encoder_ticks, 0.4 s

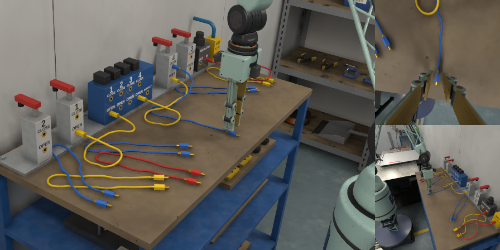R joints 20 30 131 0 19 159, 553 -193 51, 0 0 -100, 2 -100 0, 30. Torso joints 128. Base. Camera -28 1145 823, 42 -77 -48, -85 -52 9
2278,2385,3540,2045,2268,3856,30,128,0,0,2048

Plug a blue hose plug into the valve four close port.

2278,2410,3548,2043,2235,3854,29,128,0,0,2048
